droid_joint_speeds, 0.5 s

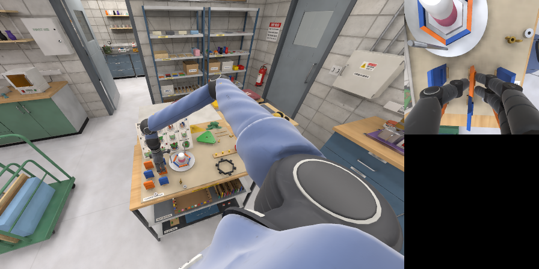R joints 88 37 -116 98 -63 -5 -6, 742 -227 951, 0 0 -100, -92 40 0, 10, tips 0 -16 177, 15 16 178, -15 17 178. Torso joints 930. Base. Camera 122 -63 1754, 57 -50 -65, -66 -75 0

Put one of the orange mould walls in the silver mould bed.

[0.00, 0.00, 0.00, 0.00, 0.00, 0.00, 0.00, 1.00, 0.000, 0.016, -0.007, 0.000, -0.011, -0.005, 0.000, -0.010, -0.004, 0.000, 0.000, 0.000, 0.000]
